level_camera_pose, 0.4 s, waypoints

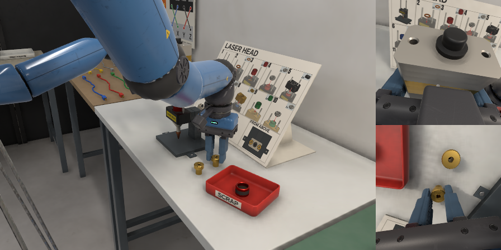R 77 423 751, 0 100 0, -91 0 40, 25. L -9 226 886, 80 41 44, 49 0 -87, 84. Base. Camera 453, 0 40 91, 100 0 0
R519606438500600500409500540025 L498556471580541544549500413084 B500500500

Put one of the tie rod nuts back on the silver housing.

R519606438500600500409500540016 L498569471580541545549500413075
